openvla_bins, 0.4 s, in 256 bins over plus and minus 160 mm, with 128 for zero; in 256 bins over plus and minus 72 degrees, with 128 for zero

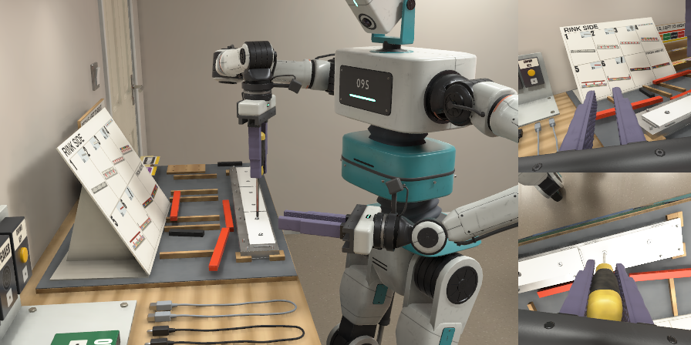R -1 -5 1346, 1 96 28, -31 27 -91, 29. L 54 90 1115, -94 -8 33, 34 -27 90, 24. Base. Camera 531, -1 -96 -28

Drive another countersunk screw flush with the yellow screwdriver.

128 128 131 127 57 107 37 128 128 128 128 128 128 48 128 128 128
